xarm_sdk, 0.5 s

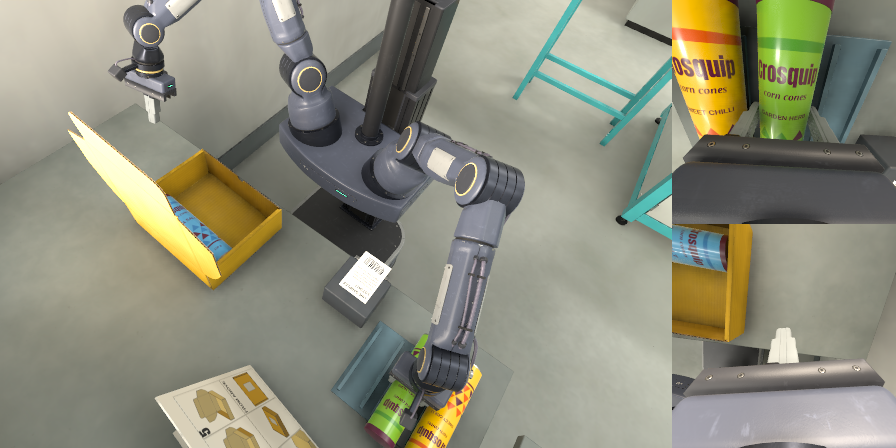R 427 -381 162, 25 6 -97, 25 -97 0, 0. L 512 501 42, 0 0 -100, 3 -100 0, 66. Base. Camera 785 397 927, -47 -26 -84, -62 77 11
right.set_servo_cartesian([427.5, -381.3, 162.0, 179.8, -15.1, 14.5])
right.set_gripper_position(0)
left.set_servo_cartesian([511.6, 500.9, 42.5, 179.9, 0.3, 1.8])
left.set_gripper_position(511)
base.move(0.0, 0.0, 0.0)

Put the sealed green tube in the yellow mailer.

right.set_servo_cartesian([427.3, -381.3, 162.1, 179.8, -15.1, 14.5])
left.set_servo_cartesian([510.6, 496.9, 112.6, 180.1, 0.0, 1.3])
left.set_gripper_position(447)
